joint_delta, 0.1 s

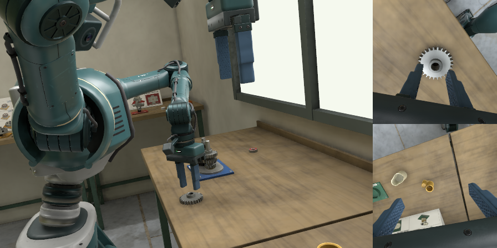R joints -13 125 42 102 -50 104 -146, 354 -325 376, 0 0 -100, 0 100 0, 110. L joints 97 26 -110 129 84 -72 143, 295 64 50, 0 0 -100, -65 76 0, 40. Torso joints 406. Base. Camera 195 -880 420, 12 97 -20, 98 -15 -14

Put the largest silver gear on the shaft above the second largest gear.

L477492482493469509509497 B500500500
